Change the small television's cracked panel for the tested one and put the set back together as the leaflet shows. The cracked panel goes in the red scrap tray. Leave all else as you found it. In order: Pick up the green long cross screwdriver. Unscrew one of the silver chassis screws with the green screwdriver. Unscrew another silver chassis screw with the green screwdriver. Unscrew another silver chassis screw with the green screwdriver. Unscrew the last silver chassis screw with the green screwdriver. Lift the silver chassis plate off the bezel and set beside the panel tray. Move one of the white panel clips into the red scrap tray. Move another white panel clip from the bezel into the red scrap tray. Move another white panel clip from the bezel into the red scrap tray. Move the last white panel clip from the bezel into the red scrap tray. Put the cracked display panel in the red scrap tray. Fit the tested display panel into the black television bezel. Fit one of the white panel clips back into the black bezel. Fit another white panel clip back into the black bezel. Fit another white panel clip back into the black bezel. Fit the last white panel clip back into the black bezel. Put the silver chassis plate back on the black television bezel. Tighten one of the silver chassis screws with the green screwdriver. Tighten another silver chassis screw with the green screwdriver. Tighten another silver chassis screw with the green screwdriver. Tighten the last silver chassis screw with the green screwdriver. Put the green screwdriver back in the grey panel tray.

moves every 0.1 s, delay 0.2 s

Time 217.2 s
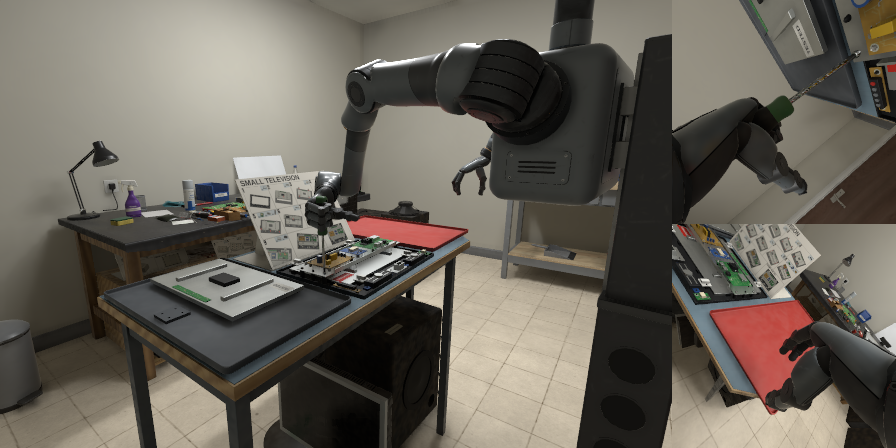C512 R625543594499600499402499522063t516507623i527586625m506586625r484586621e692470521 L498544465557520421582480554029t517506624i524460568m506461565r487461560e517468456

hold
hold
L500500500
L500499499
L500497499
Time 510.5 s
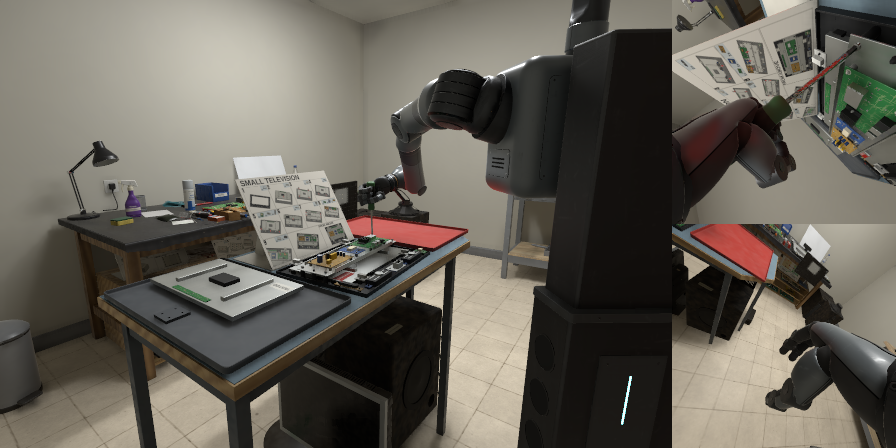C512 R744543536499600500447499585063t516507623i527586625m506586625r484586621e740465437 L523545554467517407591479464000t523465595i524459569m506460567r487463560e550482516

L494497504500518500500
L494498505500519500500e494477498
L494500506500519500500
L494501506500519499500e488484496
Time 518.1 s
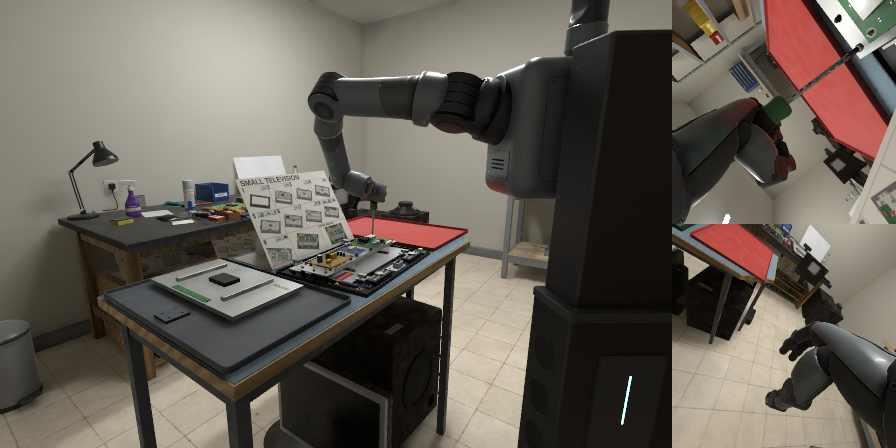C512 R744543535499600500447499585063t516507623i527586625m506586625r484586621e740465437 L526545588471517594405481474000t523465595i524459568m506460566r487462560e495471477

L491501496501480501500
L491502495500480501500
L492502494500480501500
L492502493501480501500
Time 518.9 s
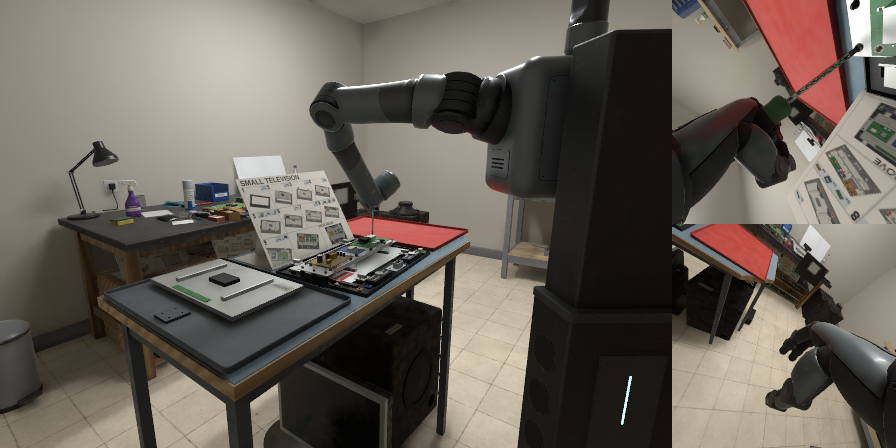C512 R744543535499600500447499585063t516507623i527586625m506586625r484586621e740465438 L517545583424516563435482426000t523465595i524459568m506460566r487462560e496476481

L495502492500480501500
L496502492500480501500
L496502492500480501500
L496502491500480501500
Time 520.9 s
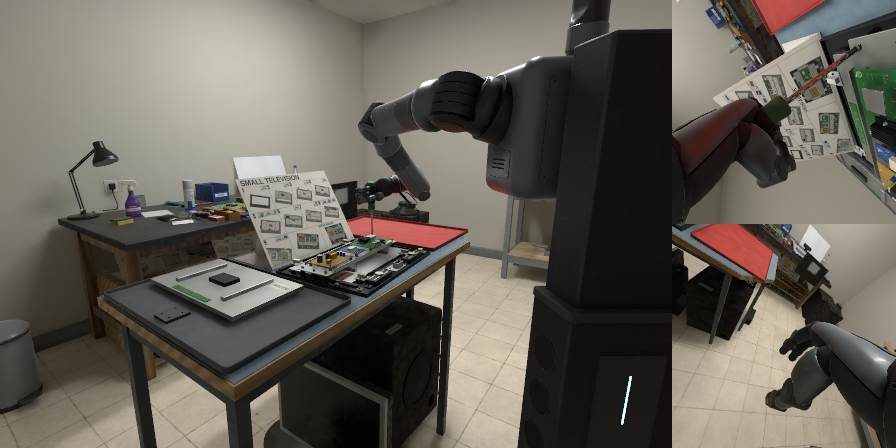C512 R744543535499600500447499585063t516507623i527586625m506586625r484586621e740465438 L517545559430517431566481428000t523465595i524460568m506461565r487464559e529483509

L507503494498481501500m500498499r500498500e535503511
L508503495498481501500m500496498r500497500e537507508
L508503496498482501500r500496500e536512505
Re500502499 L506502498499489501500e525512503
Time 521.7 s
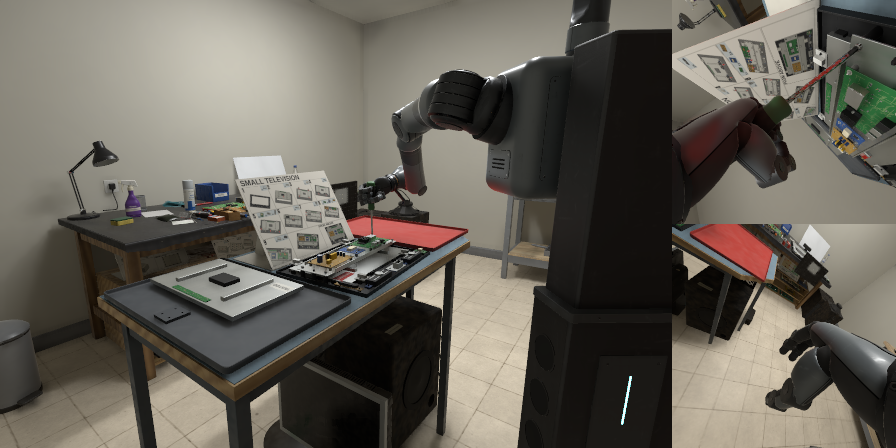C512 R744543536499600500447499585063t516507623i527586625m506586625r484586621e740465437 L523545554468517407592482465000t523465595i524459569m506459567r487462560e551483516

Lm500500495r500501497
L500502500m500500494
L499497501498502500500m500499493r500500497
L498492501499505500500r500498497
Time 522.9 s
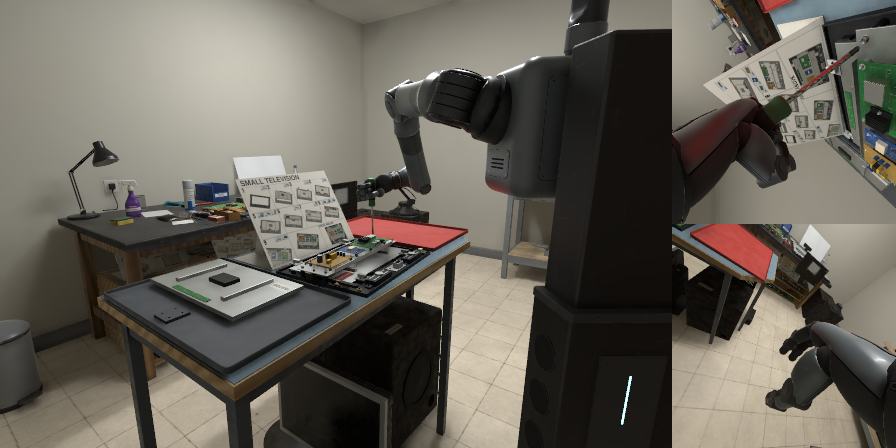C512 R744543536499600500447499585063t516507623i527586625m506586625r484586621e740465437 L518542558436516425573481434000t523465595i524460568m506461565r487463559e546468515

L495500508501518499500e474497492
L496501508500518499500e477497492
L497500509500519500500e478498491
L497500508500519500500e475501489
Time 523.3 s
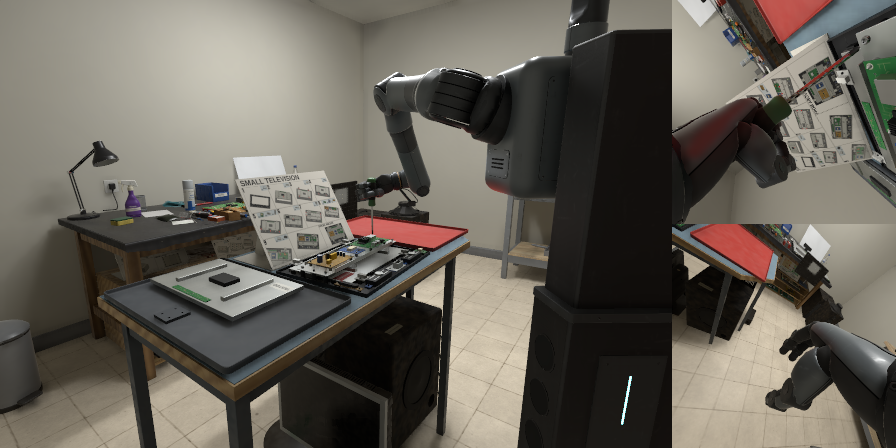C512 R744543535499600500447499585063t516507623i527586625m506586625r484586621e740465437 L515542562418516446551481416000t523465595i524460568m506461565r487463559e536465512

L497500508500519500500e473503487
L497500508500519500500e473505487
L498501508500519500500e474506486
L499501509500519500500e475507485
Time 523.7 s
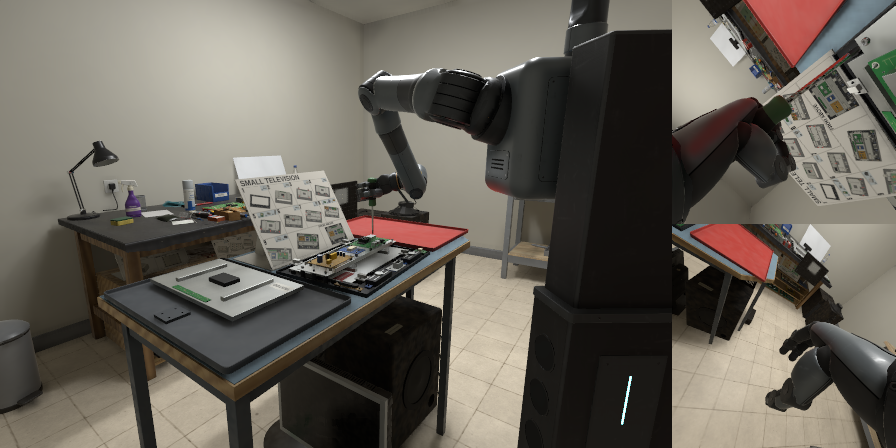C512 R744543536499600500447499585063t516507623i527586625m506586625r484586621e740466437 L513542567405516472525481405000t523465595i524460568m506461565r487463559e526465507

L500502508500519500500e475509483
L501500508500519500500e475508481
L501500508500519500500e476508480
Re500497501 L500500508500519500500e479505481
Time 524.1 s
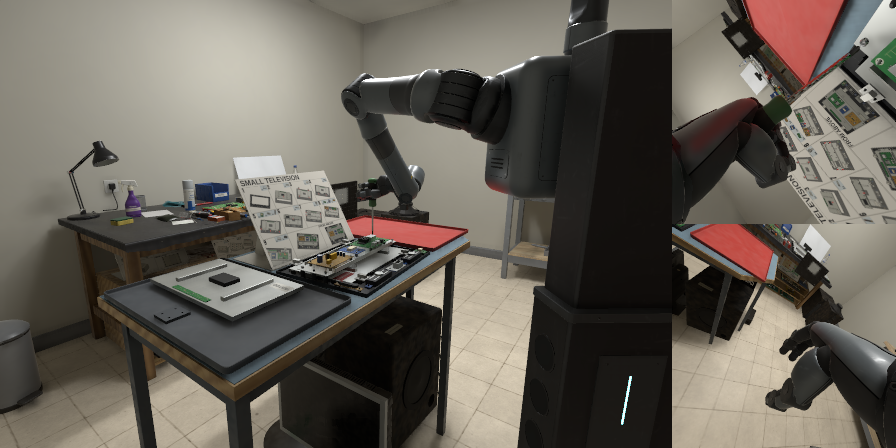C512 R744543536499600500447499585063t516507623i527586625m506586625r484586621e740465437 L513542572401516500497481402000t523465595i524460568m506461565r487463559e515467501

L501500508500519500500e480504481
L502500508500519500500e483502481
Re500502499 L503501507500519500500
L504500507500519500500e486500482
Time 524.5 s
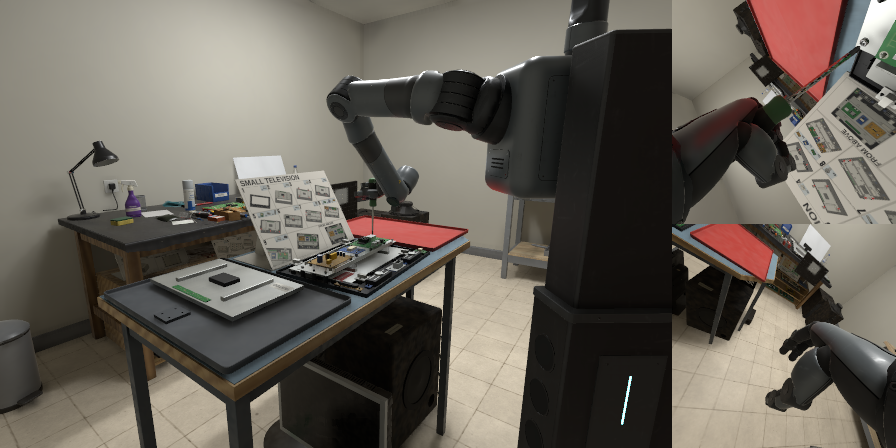C512 R744543536499600500447499585063t516507623i527586625m506586625r484586621e740465438 L514542577405516528470481407000t523465595i524460568m506461565r487463559e506470492

L505499507500519499500e485503480
L504500507500519499500e487501482
L505499507500519500500e491496486
L506500507500519500500
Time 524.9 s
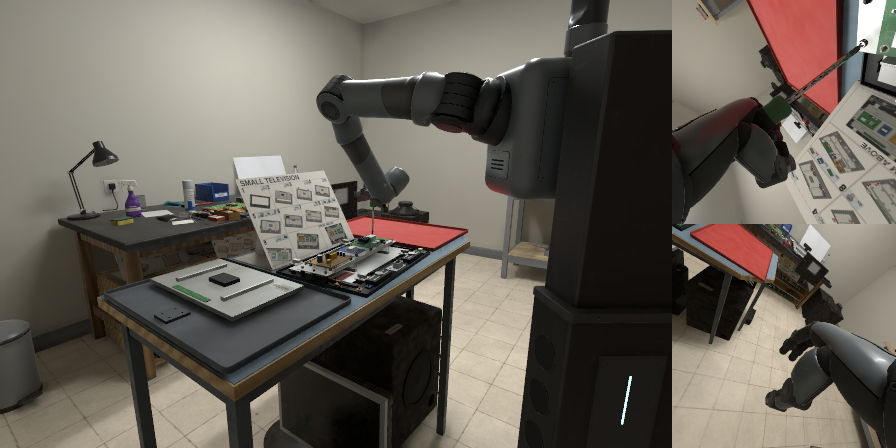C512 R744543536499600500447499585063t516507623i527586625m506586625r484586621e740466437 L517542581417516553444481419000t523465595i524460568m506461565r487463559e500470485

L506500507500519499500
L506499506500520499500
L506500505500520500500
L506501505500519500500
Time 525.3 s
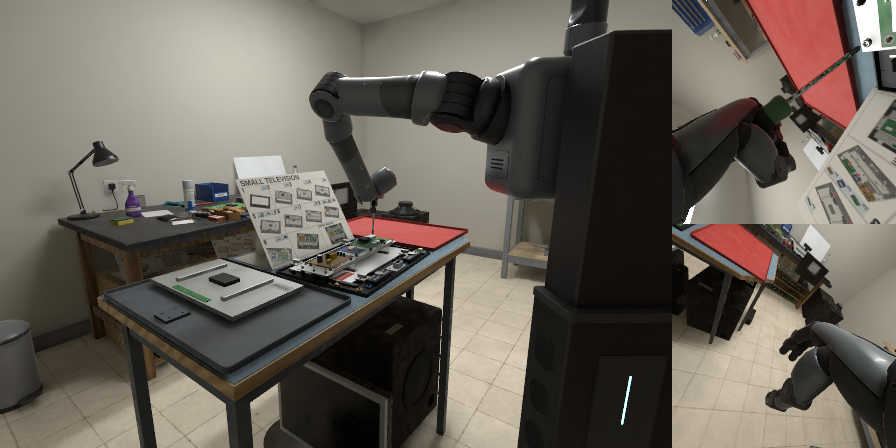C512 R744543536499600500447499585063t516507623i527586625m506586625r484586621e740465437 L520542585435516575424481438000t523465595i524460568m506461565r487463559e496469479

L506500505499519500500
L506499504499519500500e502492501
L507500503499518499500
L508500503499518499500
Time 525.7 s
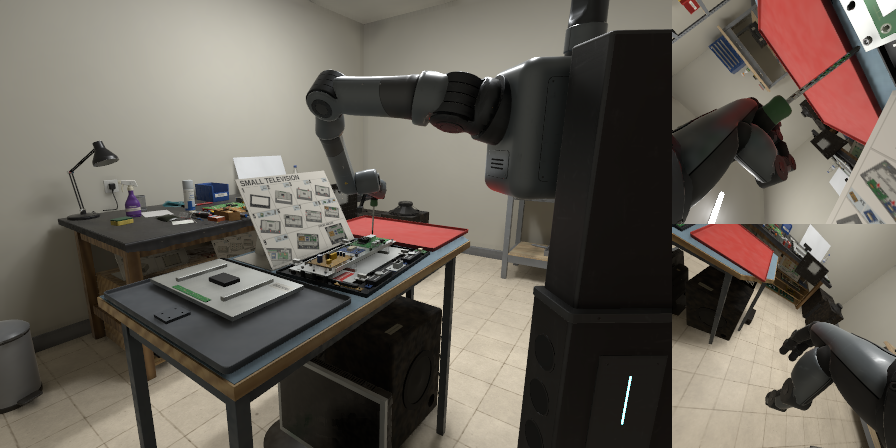C512 R744543536499600500447499585063t516507623i527586625m506586625r484586621e740465437 L525542587460515590409481463000t523465595i524460568m506462565r487463559e495469476

L509501501499519500500
L509501500499520500500
L509501499499519500500
L509500498499519500500
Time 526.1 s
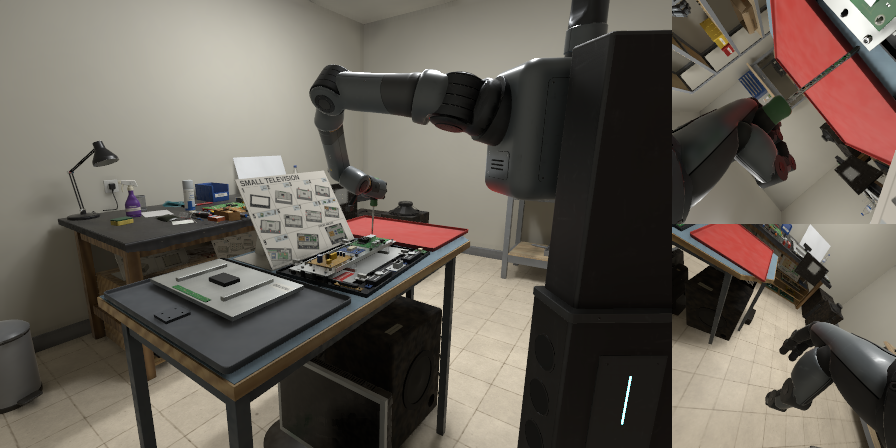C512 R744543536499600500447499585063t516507623i527586625m506586625r484586621e740466437 L529542588487515598402481490000t523465595i524460568m506462565r487463559e497466480

L509500497499519500500
L509500497500519500500
L508501497500518500500
L507501497500519500500
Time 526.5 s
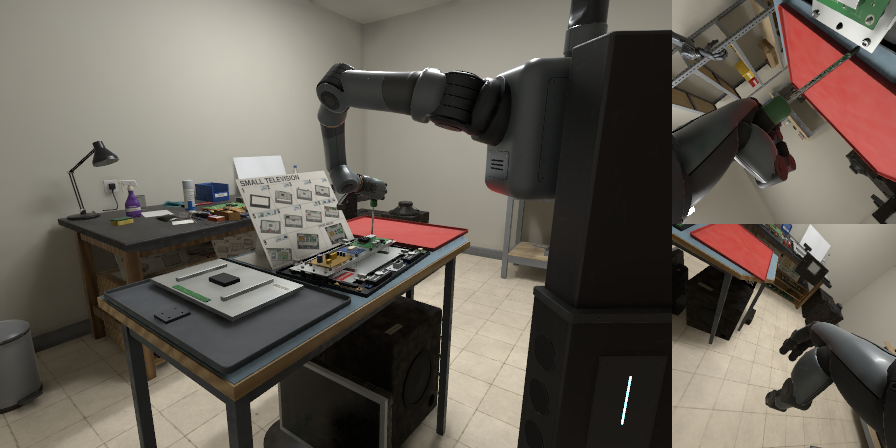C512 R744543536499600500447499585063t516507623i527586625m506586625r484586621e740466437 L534542588516516597403481519000t523465595i524460568m506462565r487463559e501464486

L507500496500519500500
L507500496500517500500
L504499498500510500500
L501499499500504501500
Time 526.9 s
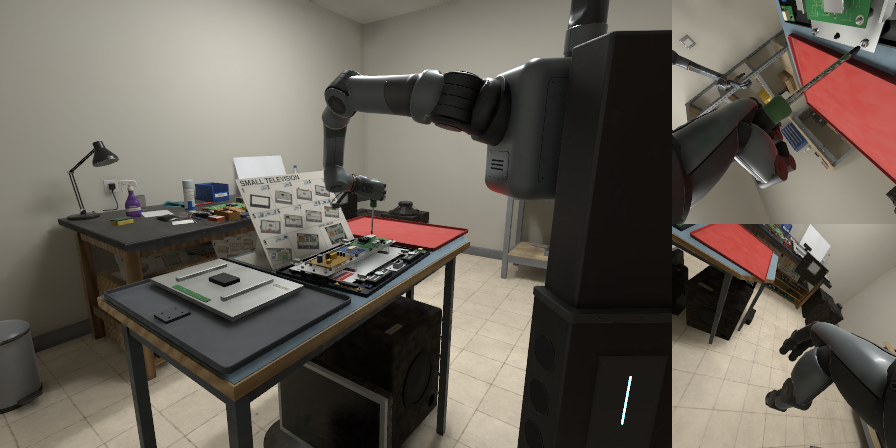C512 R744543536499600500447499585063t516507623i527586625m506586625r484586621e740466437 L539543586543516589413481545000t523465595i524460568m506462565r487463559e506467492

hold
L500500500
hold
hold
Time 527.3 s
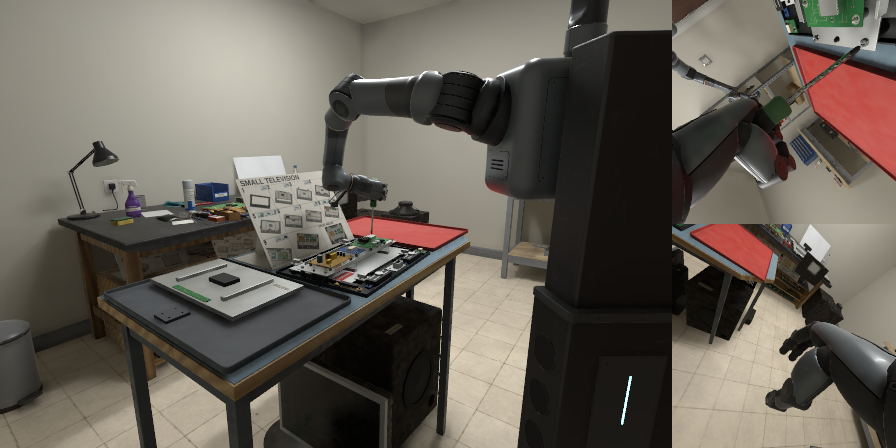C512 R744543536499600500447499585063t516507623i527586625m506586625r484586621e740466437 L540542585551516584418481554000t523465595i524460568m506462565r487463559e508468495

L502501500
L503502500
L502502500
L501502500
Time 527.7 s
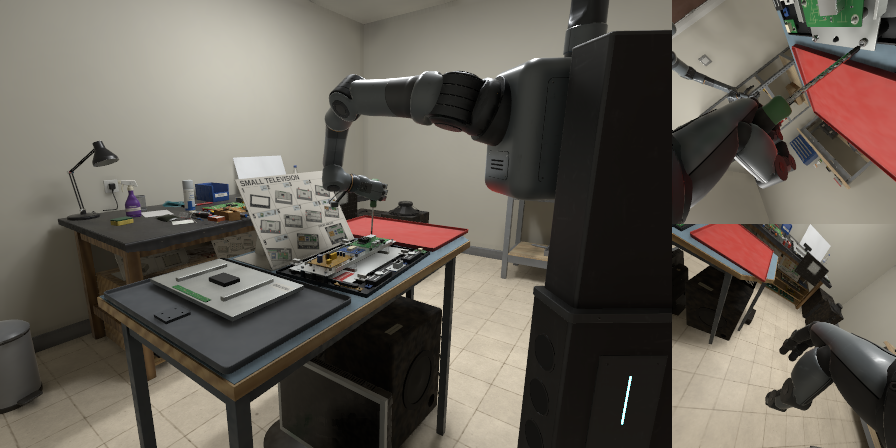C512 R744543536499600500447499585063t516507623i527586625m506586625r484586621e740466437 L540543585551516584418481553000t523465595i524460568m506462565r487463559e508469495

L501502500
L500502500
L500502500
L500502500500500499500
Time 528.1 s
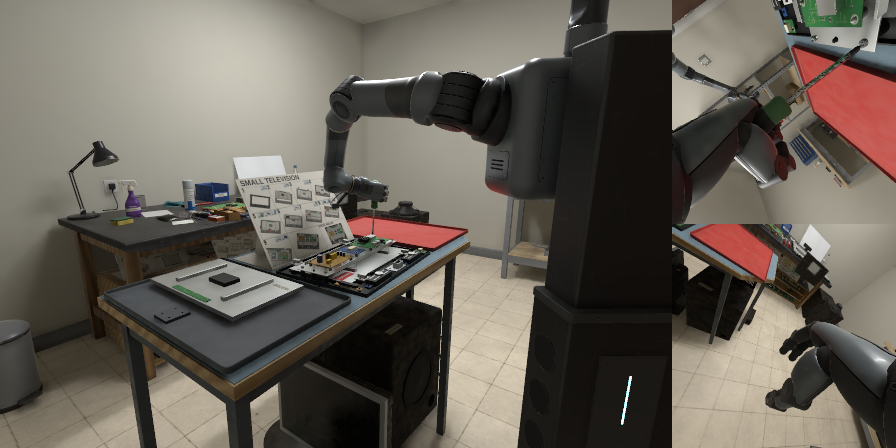C512 R744543536499600500447499585063t516507623i527586625m506586625r484586621e740466437 L541544585551516584418481553000t523465595i524460568m506462565r487463559e509469495

hold
hold
Lm500496500r500499500
Lm500495500
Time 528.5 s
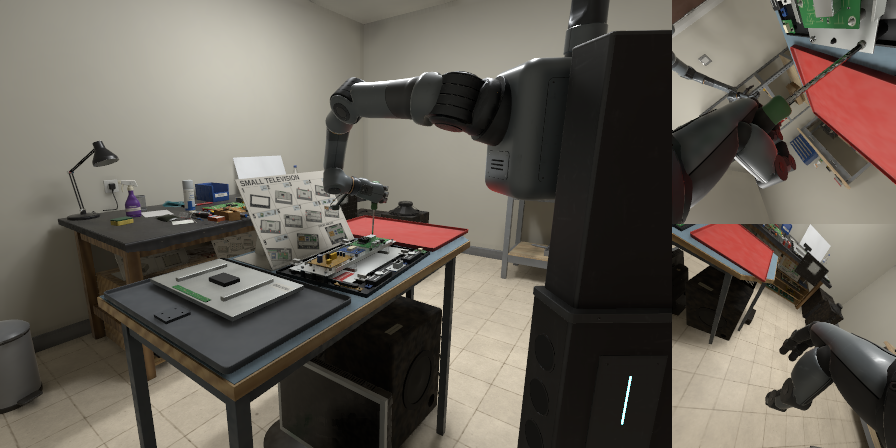C512 R744543536499600500447499585063t516507623i527586625m506586625r484586621e740466437 L541545585551516585417481553000t523465595i524460568m506462565r487463559e509470496

Lm500495501r500498500
Lm500496499
L498500501500495500500m500497497r500499498
L495501503500488500500m500499495r500500497
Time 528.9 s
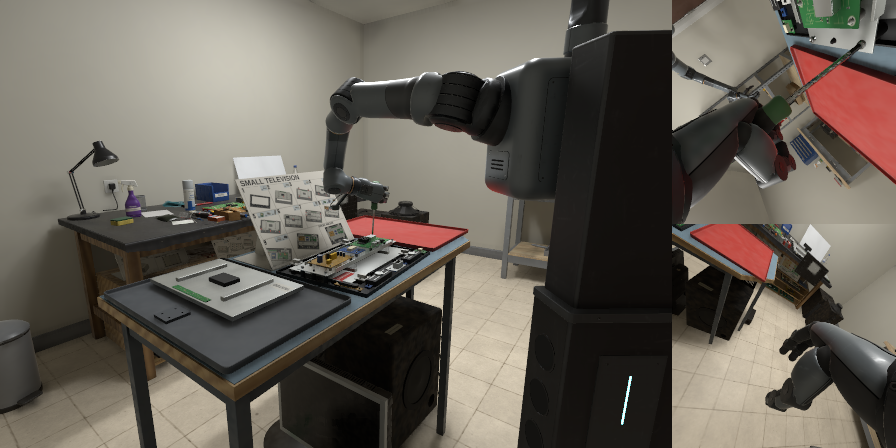C512 R744543536499600500447499585063t516507623i527586625m506586625r484586621e740466437 L541545585551516584418481553000t523465595i524459569m506459567r487462560e509470496

L492502504500483500500
L491501504500481500500
L490502503500480500500m500501496r500500499
L491502502500481500500m500501495
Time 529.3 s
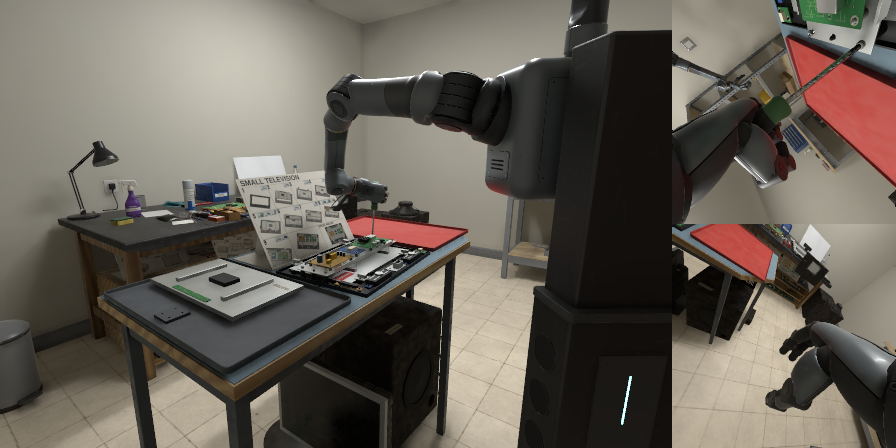C512 R744543536499600500447499585063t516507623i527586625m506586625r484586621e740466437 L539545587537516591410481540000t523465595i524459568m506459567r487462560e506468492

L491502501500481500500m500501494r500499498
L491502501500481500500m500499493
L491502500500481500500r500498498
L491502500501481499500
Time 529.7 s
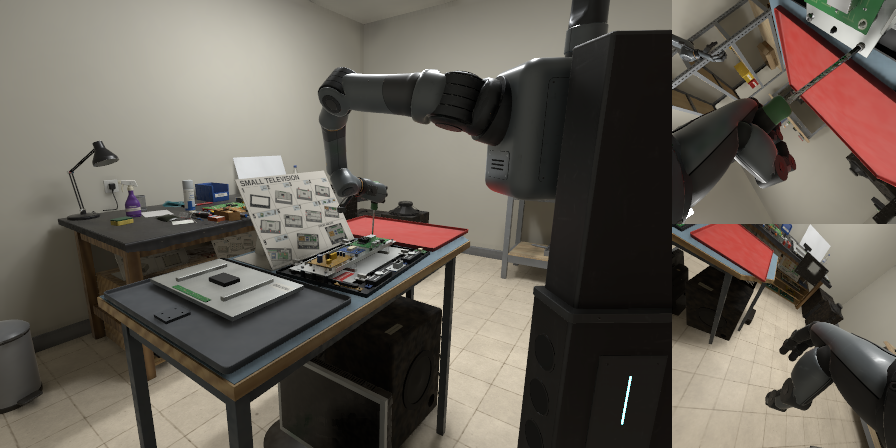C512 R744543535499600500447499585063t516507623i527586625m506586625r484586621e740466437 L534545588509516598403481512000t523465595i524460568m506461566r487463560e501466486

L491502499501481499500e491509488
L490502498500481500500e492510489
L490502498501481500500e493511490
L490502497501480500500e496511495
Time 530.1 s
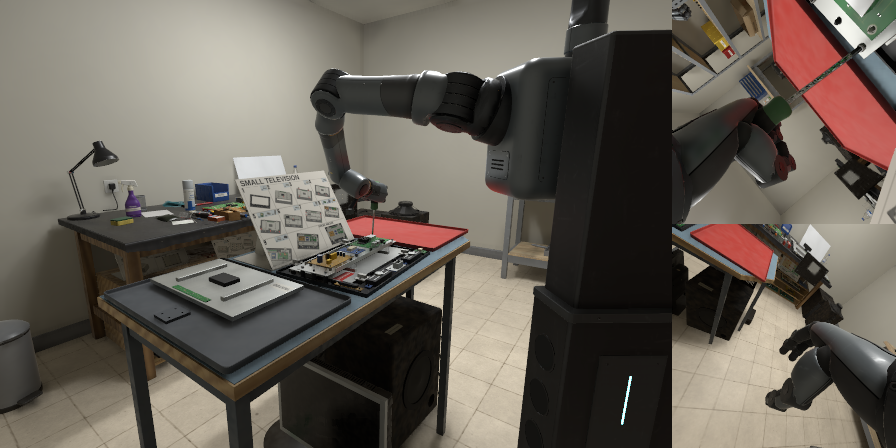C512 R744543535499600500447499585063t516507623i527586625m506586625r484586621e740466437 L529545588481516597403481484000t523465595i524460568m506461565r487463559e497468480

L490502496501480500500
L491502496501480500500
L492502495501480500500
L492502495500480500500
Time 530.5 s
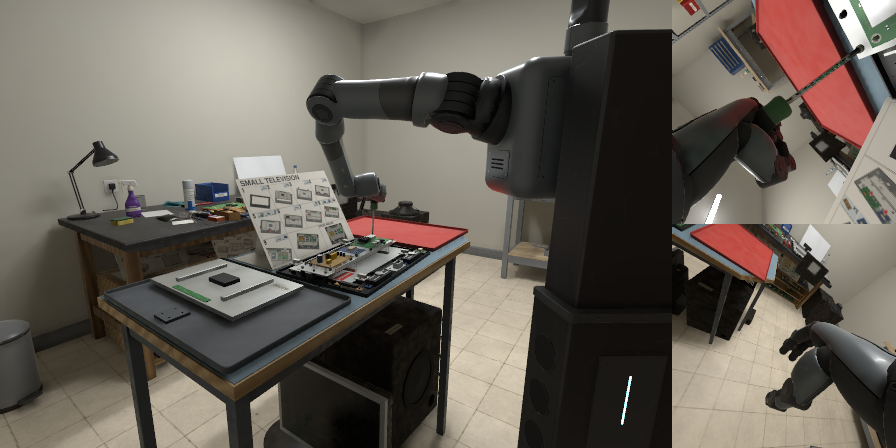C512 R744543535499600500447499585063t516507623i527586625m506586625r484586621e740465437 L524545587454516587412481457000t523465595i524460569m506461565r487463559e495472477

L492502495500480500500
L492501494501480500500
L493501494501480500500e508504514
L494501494500480501500
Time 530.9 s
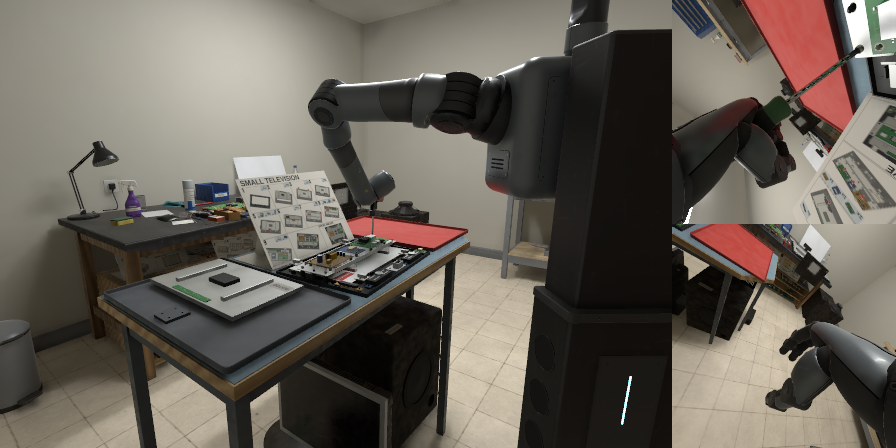C512 R744543536499600500447499585063t516507623i527586625m506586625r484586621e740465437 L519545584431517571427481434000t523465595i524460569m506461565r487463559e496474480

L495501493500480501500
L496501492500479501500
L496501491500480501500
L496501491500480500500
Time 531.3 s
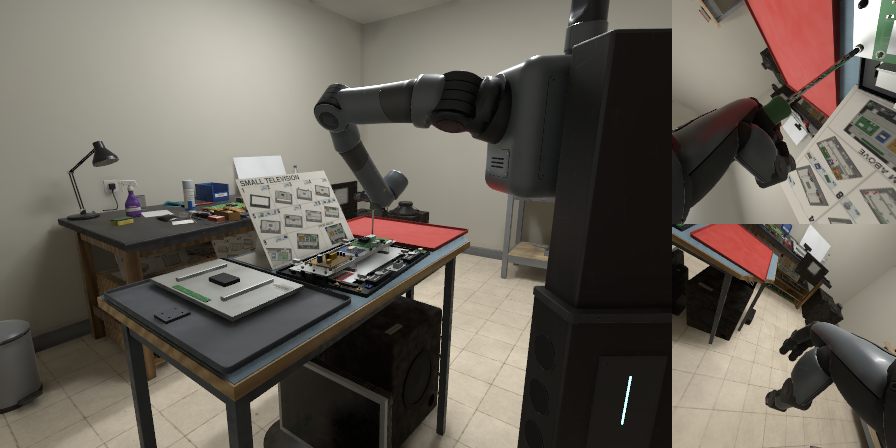C512 R744543536499600500447499585063t516507623i527586625m506586625r484586621e740465438 L516545581414516548449481416000t523465595i524460569m506461565r487463559e499476485

L496501491501480500500e513508516
L496501491501480501500e515508517
L498501491500480501500
L499500491499480501500
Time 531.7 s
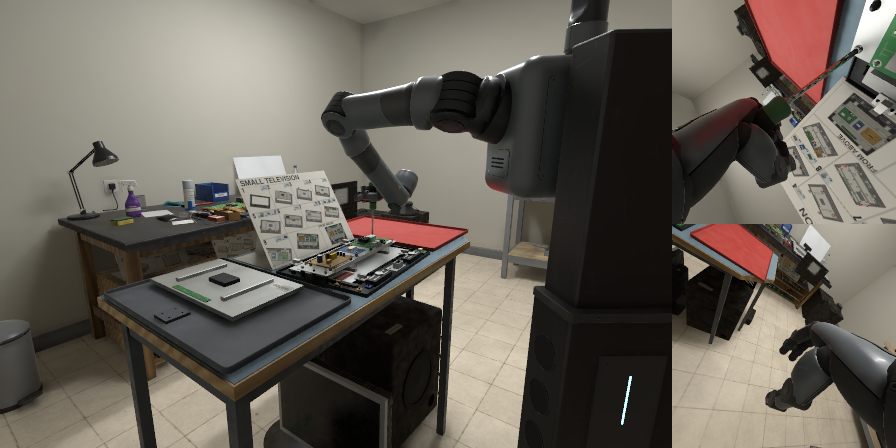C512 R744543536499600500447499585063t516507623i527586625m506586625r484586621e740465438 L513545576404517521476482405000t523465595i524460569m506461565r487463559e504479491

L499500490500480501500
L500500490500480501500
L501501490500480500500
L501501491500480500500
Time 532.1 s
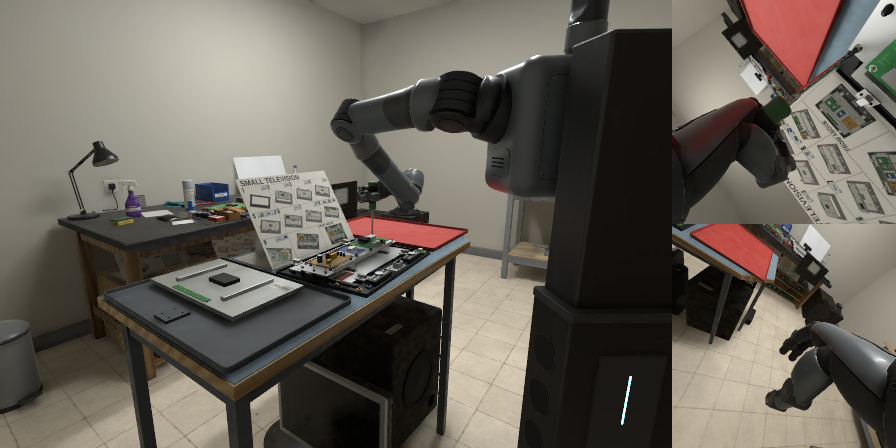C512 R744543536499600500447499585063t516507623i527586625m506586625r484586621e740465438 L513545571402516493504482402000t523465595i524460569m506461565r487463559e509483496

L501501491500480501500
L502501491499480501500e517509512
L503501491499480501500e518506512
L504501491499481501500e522493515
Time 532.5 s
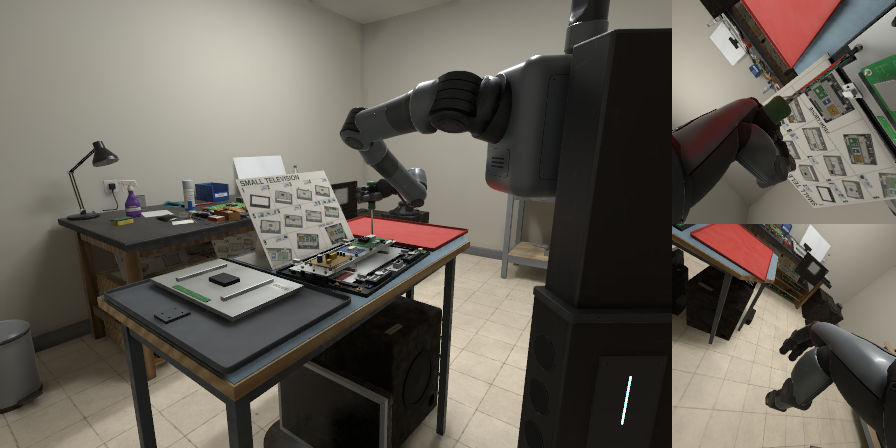C512 R744543535499600500447499585063t516507623i527586625m506586625r484586621e740465438 L513545566408517464533482407000t523465595i524460569m506461565r487463559e515488501

L504501491499481501500e528480519
L504501492499480501500e531479518
L505501493499480501500e532486516
L506501493499481501500e531492513
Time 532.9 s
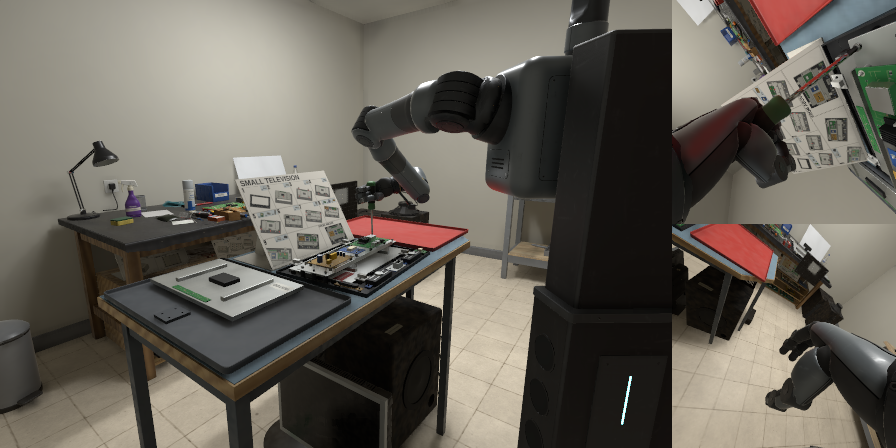C512 R744543535499600500447499585063t516507623i527586625m506586625r484586621e740465438 L515545561422517439558481421000t523465595i524460568m506461565r487463559e524485507

L506501494499481500500e530496511
L506501494499481500500e531500510
L507501494499481500500e533504509
L508500495499481501500e536509507
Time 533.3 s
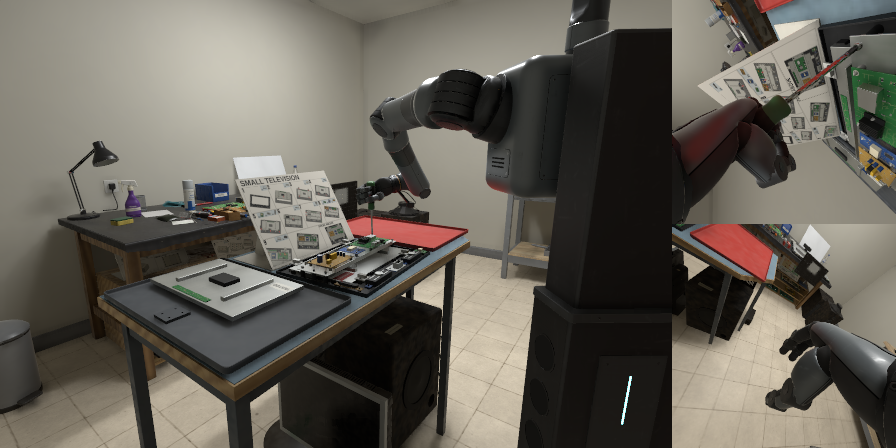C512 R744543536499600500447499585063t516507623i527586625m506586625r484586621e740465438 L519545557443517419579481441000t523465595i524460568m506462565r487463559e537480513

L507500498499486501500e530511504
L504500500499493500500e516508501
hold
hold
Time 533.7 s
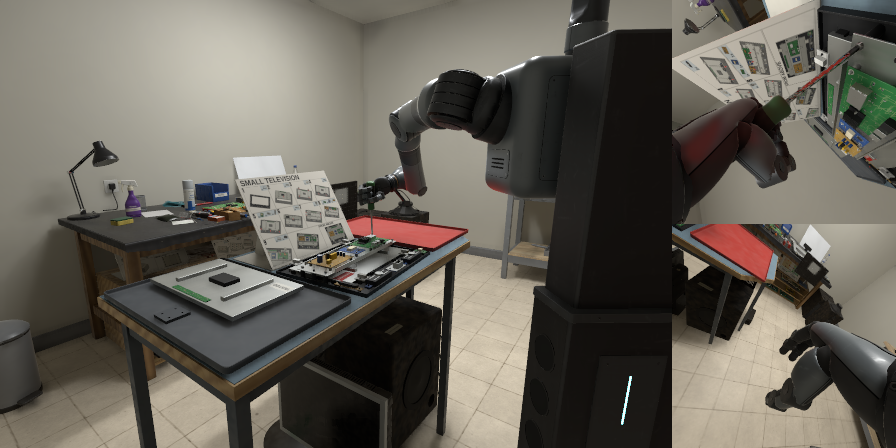C512 R744543536499600500447499585063t516507623i527586625m506586625r484586621e740465437 L523545555467516407591482464000t523465595i524460568m506462565r487463559e551483516

hold
L499495500500503500500
L498490501500505501500
L496491502500511501500
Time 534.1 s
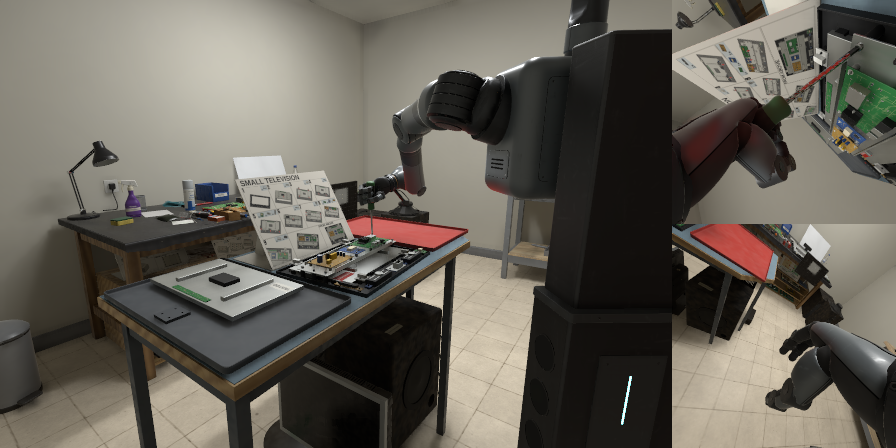C512 R744543535499600500447499585063t516507623i527586625m506586625r484586621e740465437 L523545555468516407592481466000t523465595i524460568m506462565r487463559e552484516

L493495503500516500500
L493497505500519499500
L493499506500519500500
L494501506500519500500
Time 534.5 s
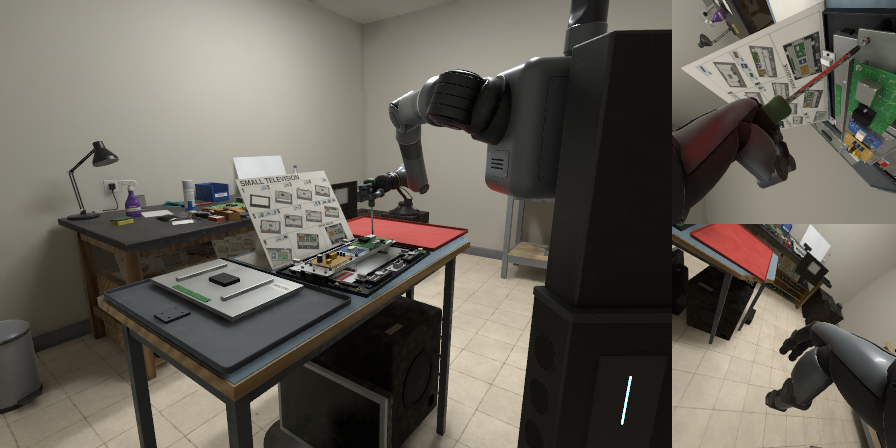C512 R744543536499600500447499585063t516507623i527586625m506586625r484586621e740465437 L521542556454516413586482452000t523465595i524460568m506462565r487463559e548475516

L494500507500519500500e487485496
L494499507500519500500e483488495
L494499507500519499500e478491493
L495500507500519499500e475495492
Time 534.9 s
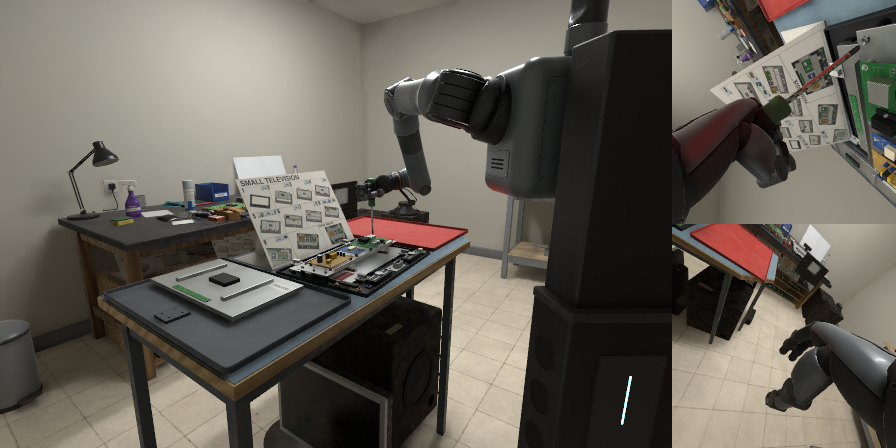C512 R744543536499600500447499585063t516507623i527586625m506586625r484586621e740465438 L517542559431515429568481429000t523465595i524460568m506462565r487463559e544467514

L495499508500518500500e473499491
L496500508500518500500e473501490
L496500508500519500500e473502488
L497500508500519500500e473504487
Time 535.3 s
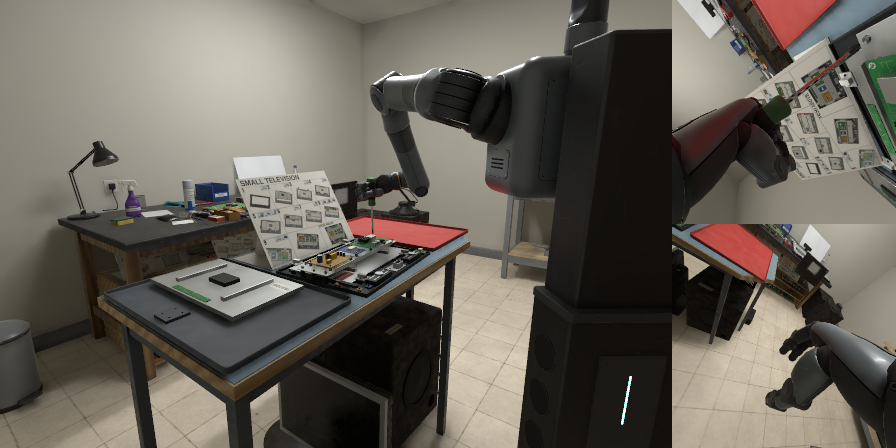C512 R744543536499600500447499585063t516507623i527586625m506586625r484586621e740465438 L514542564414516452545481413000t523465595i524460568m506462565r487463559e534464511

L498500508500519500500e472506486
L499499509501519500500e474506485
L499501509500519500500e475507484
L500501508500519500500e475508483
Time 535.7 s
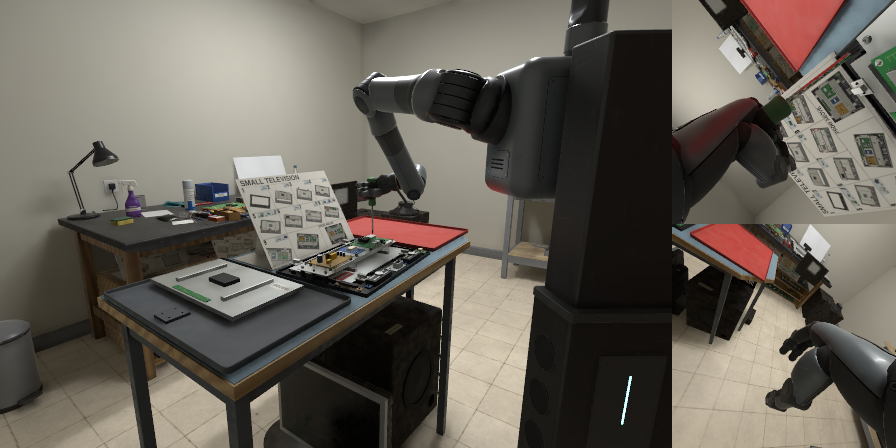C512 R744543536499600500447499585063t516507623i527586625m506586625r484586621e740465438 L513541568404516478518481404000t523465595i524460568m506462565r487463559e522466505

L501499509500519500500e476508482
L501501508500519500500e479506482
L502501508500519500500e481505482
L503500508500519500500e481504481
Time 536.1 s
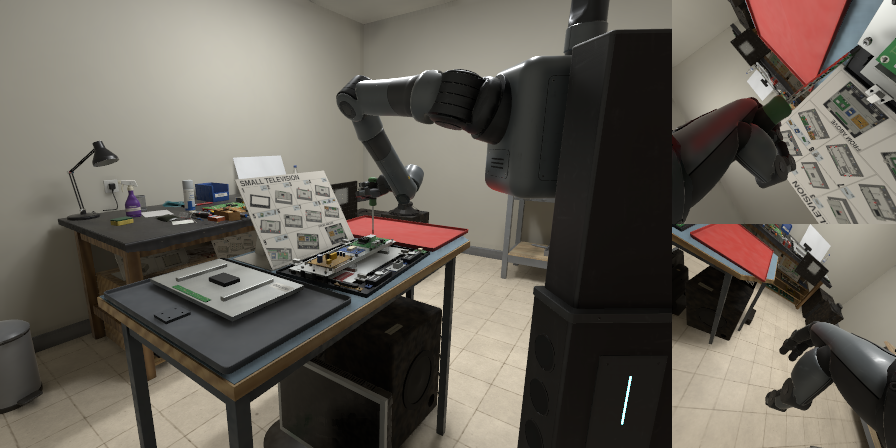C512 R744543536499600500447499585063t516507623i527586625m506586625r484586621e740465438 L513542574402516507490481402000t523465595i524460568m506462565r487463559e512469498

L503499507500519500500
L503500507500519500500
L503501508500519500500
L503501509500519499500e486502482
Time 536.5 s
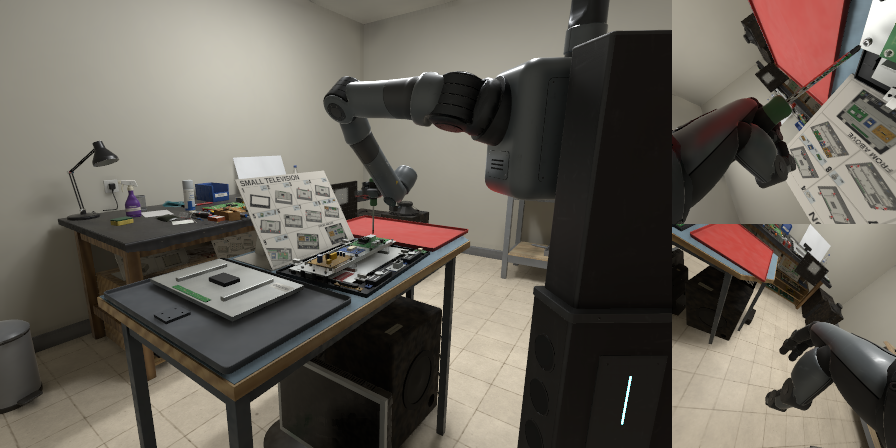C512 R744543536499600500447499585063t516507623i527586625m506586625r484586621e740466437 L515541578407516534463481409000t523465595i524460568m506462565r487463559e504470490

L504501508500519499500
L504500507500519500500
L505500506500519500500
L506501506500519500500
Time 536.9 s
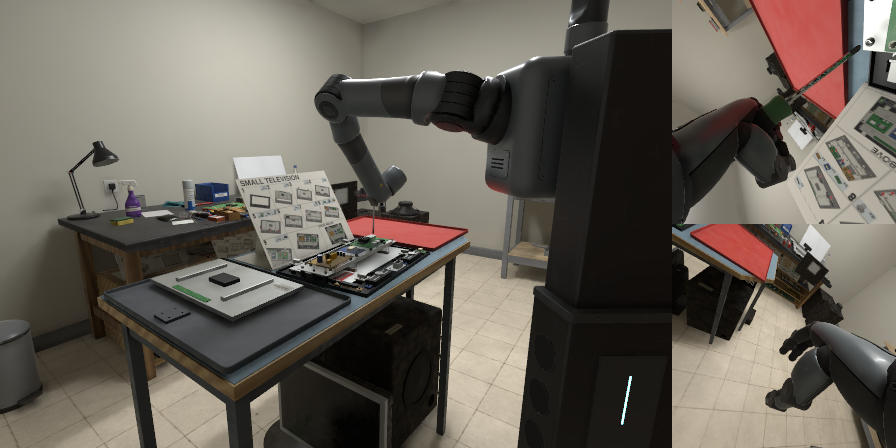C512 R744543536499600500447499585063t516507623i527586625m506586625r484586621e740465438 L518542583421516559439482423000t523465595i524460568m506462565r487463559e499470484

L506501506500519500500
L506501505499519499500
L506501504499519499500
L506500504499519500500e500495498
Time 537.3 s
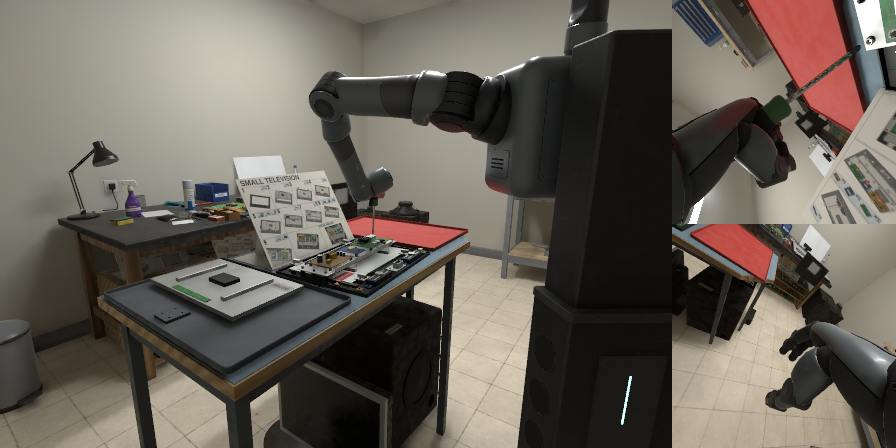C512 R744543536499600500447499585063t516507623i527586625m506586625r484586621e740465438 L522541586441515579420482443000t523465595i524460568m506462565r487463559e496469479

L506500503499519500500e502493502
L507499503500519499500e504492505
L507500503499519499500
L508500502499519500500
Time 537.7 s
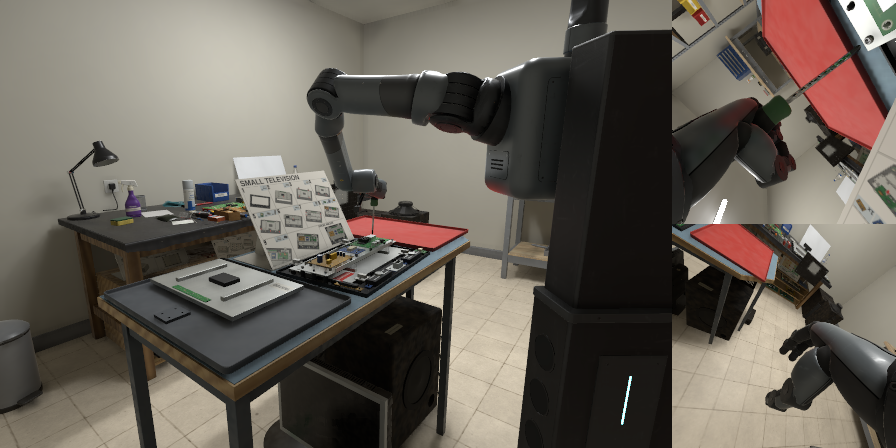C512 R744543536499600500447499585063t516507623i527586625m506586625r484586621e740465437 L526542588466515593407481469000t523465595i524460568m506462565r487463559e495468477

L508500501499519500500
L510500499499519500500
L510500498499519500500
L510500498499519500500
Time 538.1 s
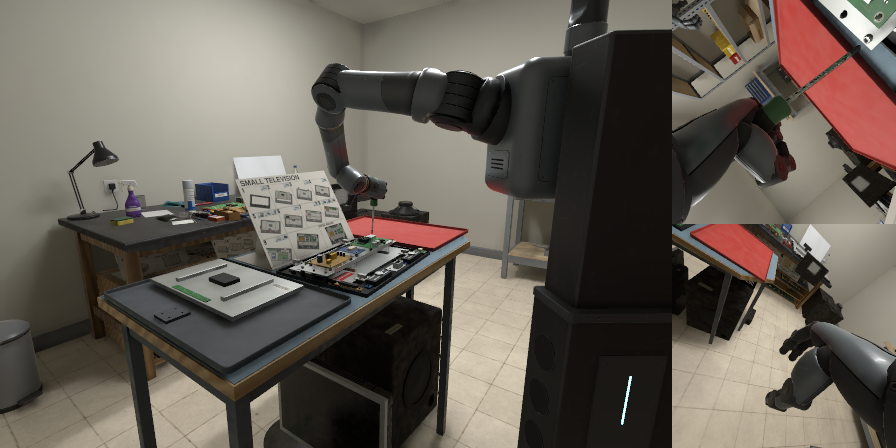C512 R744543536499600500447499585063t516507623i527586625m506586625r484586621e740465437 L531542589494515599402482497000t523465595i524460568m506462565r487463559e498464482

L509500497500519500500
L508501497500519501500
L508501496500519500500
L508500495500518500500
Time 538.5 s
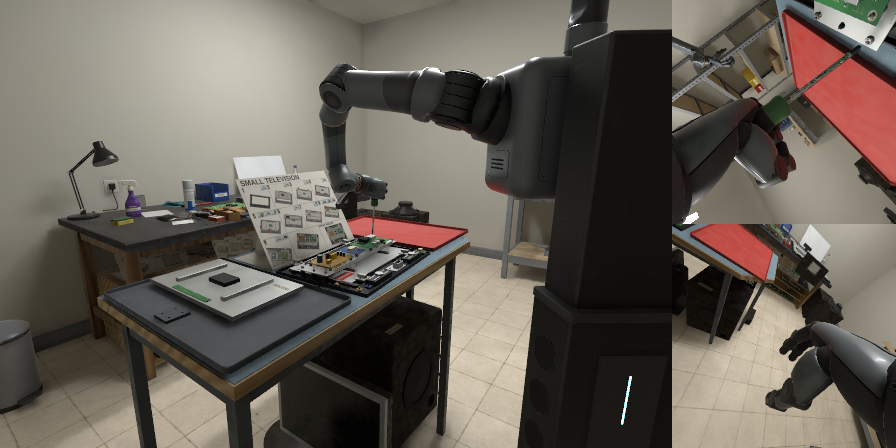C512 R744543536499600500447499585063t516507623i527586625m506586625r484586621e740465437 L536542588523516596405482525000t523465595i524460568m506462565r487463559e503464488

L507500495500517500500
L505500497500511500500
hold
hold
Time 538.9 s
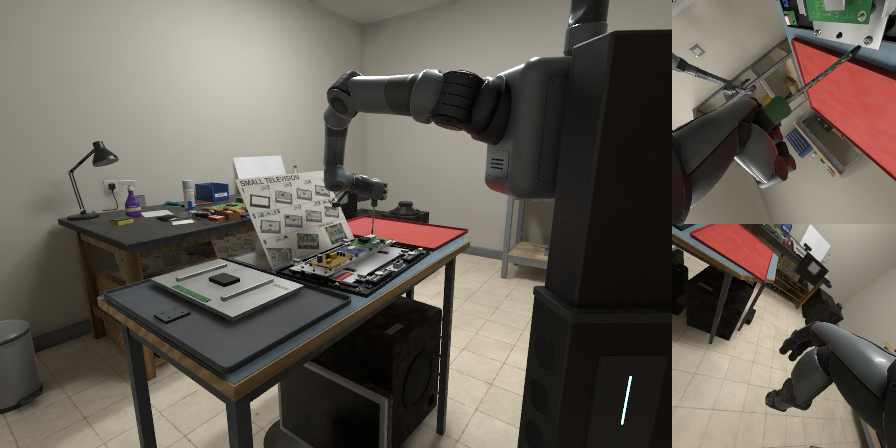C512 R744543536499600500447499585063t516507623i527586625m506586625r484586621e740465437 L540542585548516586416481551000t523465595i524460568m506462565r487463559e508467494

hold
L500501499
L500503500
L500504500
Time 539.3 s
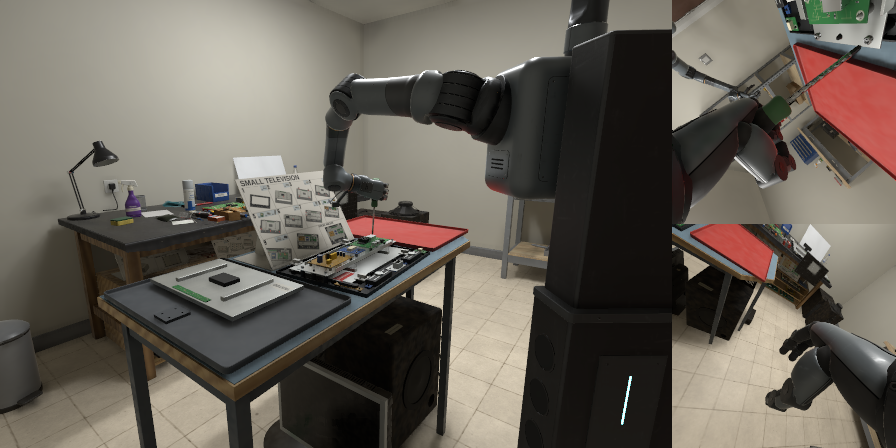C512 R744543536499600500447499585063t516507623i527586625m506586625r484586621e740465437 L541542585551516585417481553000t523465595i524460568m506462565r487463559e508468495

L500504500
L500504500
L499503500
L500502500
